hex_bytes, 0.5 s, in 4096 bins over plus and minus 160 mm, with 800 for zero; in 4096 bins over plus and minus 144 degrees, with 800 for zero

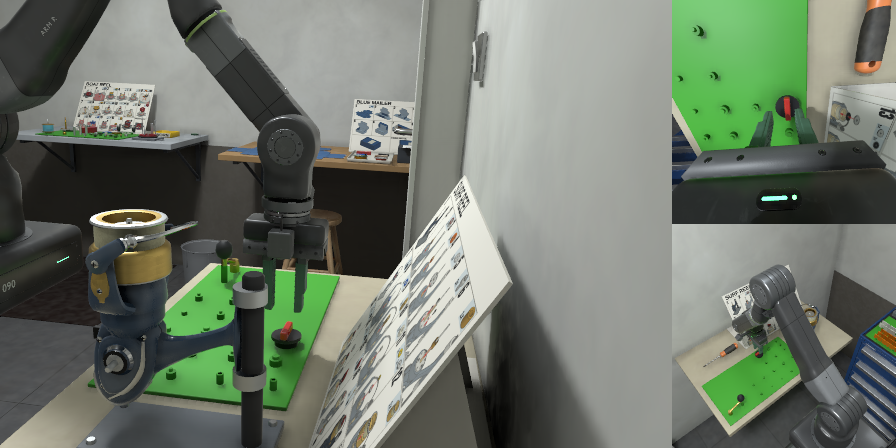R -59 309 752, -1 100 0, 99 1 -13, 31. Base. Camera 373, 1 25 97, 100 -5 0

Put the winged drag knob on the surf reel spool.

7F58178957FA7FF7FDB81800800800
